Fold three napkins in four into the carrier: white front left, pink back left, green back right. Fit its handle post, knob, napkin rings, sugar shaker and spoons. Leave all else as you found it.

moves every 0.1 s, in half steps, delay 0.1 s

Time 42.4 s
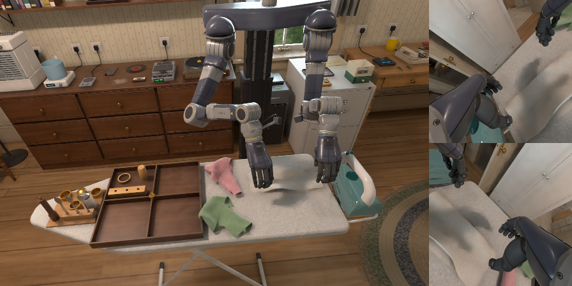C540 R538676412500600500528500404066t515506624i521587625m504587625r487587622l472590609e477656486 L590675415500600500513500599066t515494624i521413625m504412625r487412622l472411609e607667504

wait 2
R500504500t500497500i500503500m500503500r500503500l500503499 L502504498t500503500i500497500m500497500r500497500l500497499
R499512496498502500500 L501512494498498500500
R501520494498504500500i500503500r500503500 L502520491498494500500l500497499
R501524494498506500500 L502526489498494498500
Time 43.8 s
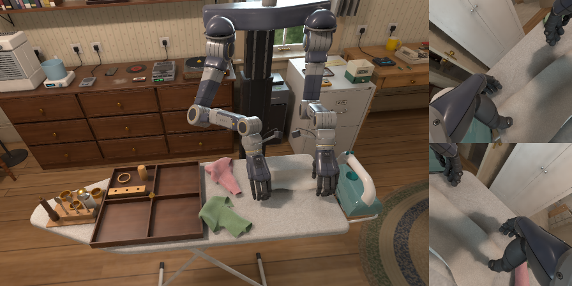C540 R538690410501600498522498402071t515504624i521590625m504590625r487591622l472593608e480660492 L590689412500600498506502600072t515496624i521410625m504410625r487409622l472408608e608669509

R500506502
hold
hold
hold
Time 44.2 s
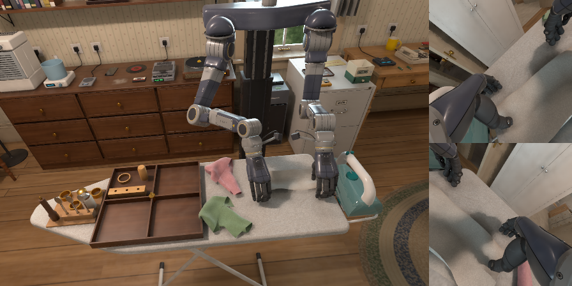C540 R538691410501600498522498402072t515504624i521590625m504590625r487591622l472593608e480660492 L590691412500600498506502600071t515496624i521410625m504410625r487409622l472408608e608669509

Rt500510500i500491500m500492500r500492500l500492501 Lt500491500i500508500m500508500r500507500l500508501
R498504502498500500500t500513500i500487500m500488500r500488500l500488501 Lt500487500i500512500m500512500r500511500l500512501
Rt500513500i500488500m500488500r500488500l500487501 Li500512500m500512500r500511500l500513500
Rt500504500i500499500m500500499r500494500l500496500 Lt501488500i500505500m500506500r500510500l500504500
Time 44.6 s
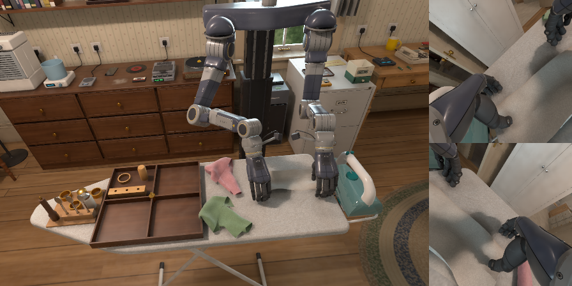C540 R538691410501600499522498402063t515506624i521583625m504584625r487584622l472585609e480660492 L590691412500600498506502600061t514492624i521417625m504416625r487415622l473415609e608669509

Rt501508500i500498500m500500499r500495500l500496500 L502502500t501497500i500505500m500505500r500505500l500504500
Rt500501500i500499500m500499500r500495500l500496500 Lt501497500m500504500r500504500
Rt500506500i500496500m500496500r500495500 Lt500496500
Rt501511499i500495499m500496500
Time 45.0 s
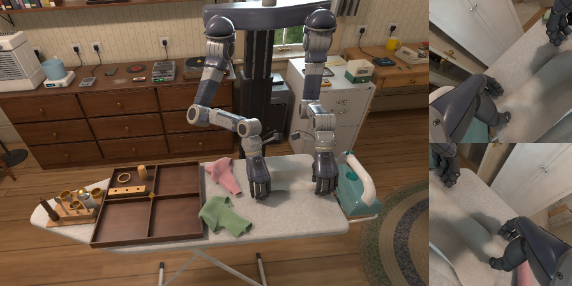C540 R538691410500600498522498402055t515509624i521578625m504580625r487576622l472578609e480660492 L590691412500600498506502600046t515485624i521425626m504424625r487424622l472422609e608669509

Rt500505500i500497500m500498500r500501500l500501500 Lt500497500i500502500r500506500l500506500
Ri500499500m500500501r500498500l500498500 Lt501492499i500505499m500502499r500507500
Rt500508500i500497500m500498500r500497500l501497500 Lt501498500i500501500m500501500r500502500l500502500
Rt500507500i500500501m500498500r500501500l501501500 Lt501493500i500502500m500502500r500503499l500502500
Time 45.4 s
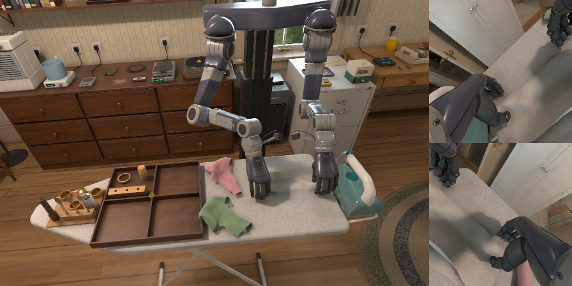C540 R538691410500600498522498402049t515511624i521574625m504577625r487574622l472576609e480660492 L590691412500600498506502600042t515484624i521427625m504426625r487429622l472428609e608669509

Ri500500501 Lt500499500i500497500m500499500r500495499l500495500
Rt501505500i500499500r500498500l500497500 Lm500499500r500495500
Rt501510500i500495499m500498500r500495500 Lt500499500
Rt500504500i500496499m500500501r500496500l500496500
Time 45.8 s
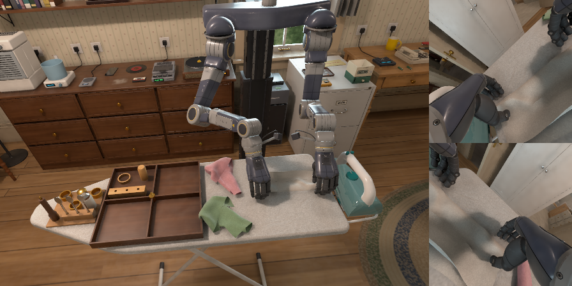C540 R538691410500600498522498402047t515512624i521574626m504575625r487574622l473576609e480660492 L590691412500600498506502600040t515481624i521427625m504426625r487427621l472425609e608669509

Rt501509500i500496500m500499500r500497500l500497500
R502506500t500503500i500501500r500504500l500504500 Lt500498500
Rt500507500i500499500m500498500r500498500l500498500
Ri500505500m500501500r500506500l500506500
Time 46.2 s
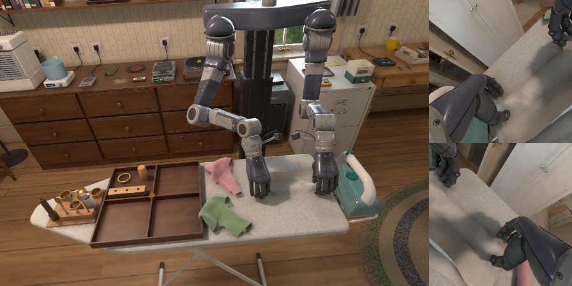C540 R538691410500600498522498402043t515514624i521569625m504574625r487569622l473571610e480660492 L590691412500600498506502600040t515481624i521426625m504426625r487425622l472423609e608669509

Rt501508500m500501500r500504500
Rt501509500
Rt501509500
Rt501510499 Lt501498500
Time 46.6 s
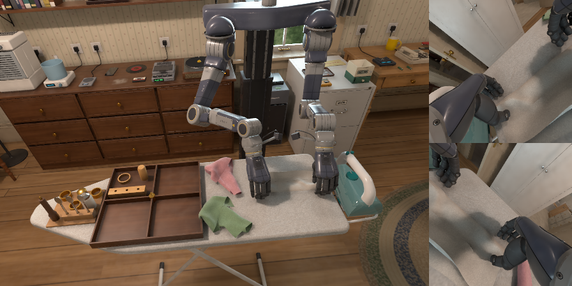C540 R538691410500600498522498402044t514515625i521574625m504574625r487575622l472577610e480660492 L590691412500600498506502600040t515481624i521426625m504426625r487425622l472423609e608669509

Rt501510499
Rt501504499i500492500m500492500r500494500l500493500 Lt500491500i500507500m500505500r500506500l500505500
R500506500t501504500i500499500m500499500l500494500 Lt500489500i500510500
Rt501508499i500497500m500499500 Lt500494500i500506500r500506500l500505500
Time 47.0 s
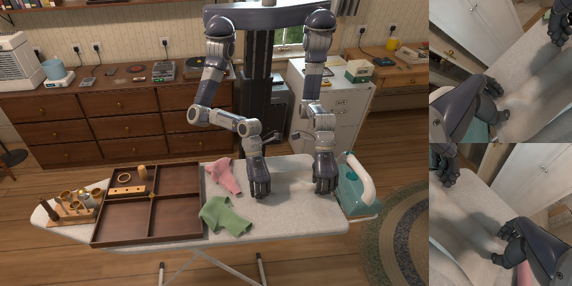C540 R538691410500600498522498402038t514518624i521571625m504571625r487572622l472574610e480660492 L590691412500600498506502600035t515479625i521429625m504428625r487428622l472426609e608669509

Rt500508500i500495500m500495500r500494500l500497500 Lt500494499i500504500m500505500r500506500l500505500
Rt500501500i500495500m500495500l500496500 Ll500505500
Ri500495500m500495500 Lt501498499i500499500m500499500r500505500l500506500
Rt501504500i500499500m500500499r500496500l500495500 Lt501495499i500502500m500499500r500504500l500505500
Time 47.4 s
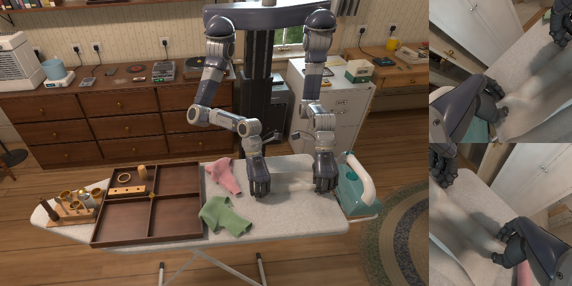C540 R538691410500600498522498402032t514520624i521566625m504567625r487565622l472569610e480660492 L590691412500600498506502600023t514473624i521435625m504434625r487435622l472432609e608669509

Rt501509499i500498499m500499499 Lt500498500i500501500m500502500r500500499l501500500
Rt501506500i500499500m500498500r500501500l500500499 Lt500499500i500501500m500502500r500502500l500502500
Rt501503500m500501501r500499500l500498500 Lt501495499i500503499m500503499r500502500l500502500
Rt501507499i500497500m500499500r500498500l500498500 Lt500499500i500500501m500501500r500499500l500499500
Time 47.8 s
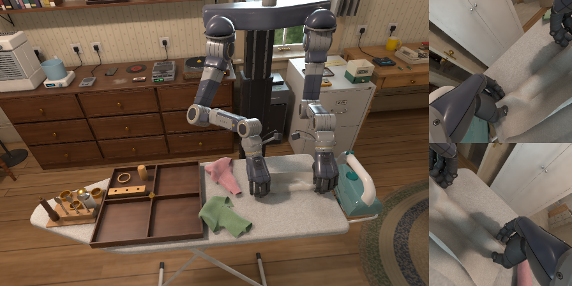C540 R538691410500600498522498402029t515521624i521564625m504566625r487563622l472565609e480660492 L590691412500600498506502600021t515471624i521436625m504434625r487437622l472435609e608669509

Rt500504500i501500500r500498500l500498500 Lt501498500i500501500r500502500l500502500
Rt501508499i500498500r500498500l500498500 Lt501495499i500502499m500501500r500502500
Rt500504500i499500500m500501500 Lt500501501i500499500r500498500l500498500
Rt501508499i499497499m500499500r500498500l500498500 Lt500502501
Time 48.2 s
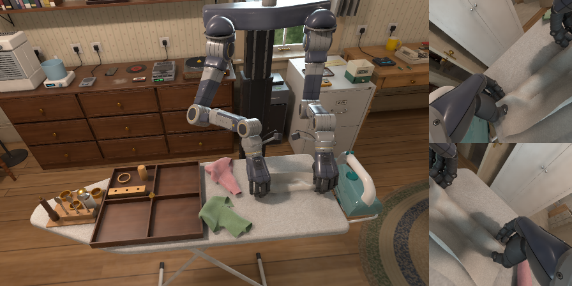C540 R538691410500600498522498402027t515522624i521563625m504565625r487561622l472563609e480660492 L590691412500600498506502600016t515468623i521438624m504436625r487439622l472437609e608669509

Rt500504500i500499500m500501501r500500499l501500500 Lt499504502m500500501
Rt501508499i500498500m500499500r500499500l501499500 Lt500504501
Rt500502500i501503501m500499500r500505500l500505500 Lt500504501
Rt500507499i500499500r500499500l500499500
Rt500502500i500501500m500501500r500503500l500504500 Lt500504501
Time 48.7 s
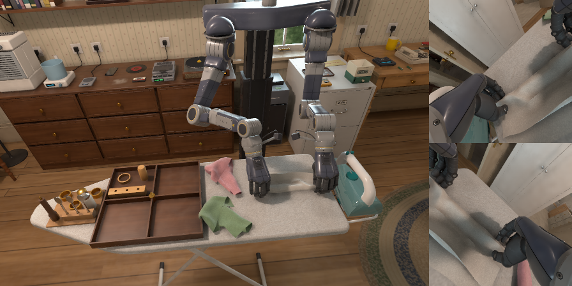C540 R538691410501600498522498402024t515524624i521561625m504565625r487561622l473562609e480660492 L590691412500600498506502600019t515469624i521436625m504436626r487435622l472433609e608669509

Rt501507499i500497499m499500500r500496500l500496500
Rt501511498i500496499m500499500 Lt500504501
Rt501513497i500495498m500497499
Ri500496499 Lt500504500
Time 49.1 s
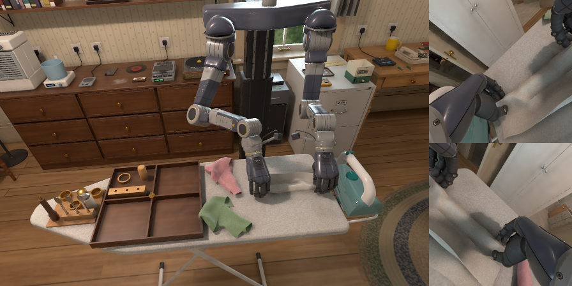C540 R538691410501600498522498402021t515526624i521560625m504565625r487560622l472562609e480660492 L590691412500600498506502600020t515470625i521436625m504436626r487435622l472433609e608669509

Rt500499501i500506501m500500501r500506500l500506500
Rt500495502
Rt499493503
Rm500501500
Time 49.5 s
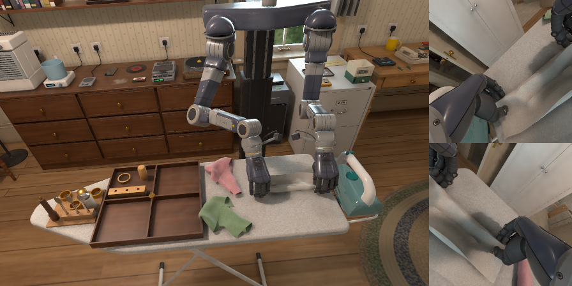C540 R538691409501600498522498402014t515534623i521562625m504564625r487563622l472565609e480660492 L590691411500600498506502600021t515471624i521436625m504436626r487435622l472433609e608669509

Rt499493502
Rt500502501i500496500m500494499r500495500l500494500 Lt500497501i500505500m500506500r500505500l500505500
Rt500503501m500495500 Lt500496500
Ri500496500m500495500r500494500l500494500 Lt500495500i500506500m500506499r500505500l500505500
